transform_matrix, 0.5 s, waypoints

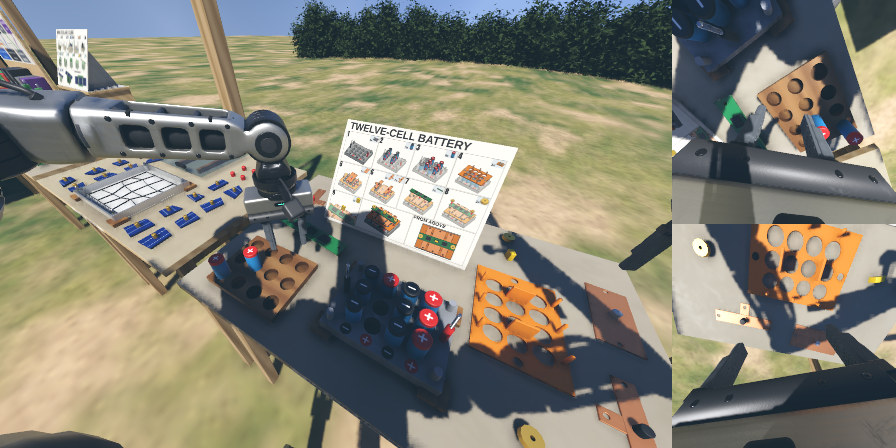R 380 -401 182, 0 0 -100, 99 12 0, 110. L 421 180 135, 0 -1 -100, -45 89 -1, 50. Base. Head 12 41. Camera 123 17 459, 74 16 -65, 21 -98 0
right matrix: -0.123 0.992 0.000 0.380 0.992 0.123 0.002 -0.401 0.002 0.001 -1.000 0.182; gripper: 0.110
left matrix: -0.895 -0.447 0.000 0.421 -0.447 0.895 -0.006 0.180 0.003 -0.006 -1.000 0.135; gripper: 0.050
base: 0.000 0.000 0.000
head: 0.207 0.712

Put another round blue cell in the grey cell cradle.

right matrix: -0.122 0.993 0.001 0.380 0.993 0.122 -0.001 -0.401 -0.001 0.001 -1.000 0.182
left matrix: -0.894 -0.447 -0.001 0.425 -0.447 0.894 -0.002 0.280 0.002 -0.001 -1.000 0.117
